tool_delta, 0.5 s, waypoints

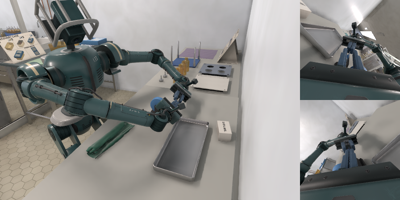R 101 461 808, 43 12 89, 66 64 -40, 2. L 116 461 841, -29 -3 -96, -73 -64 24, 18. Base. Camera 1440, -2 48 88, 100 5 0

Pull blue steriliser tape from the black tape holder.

R500500500500500500502 L504499481
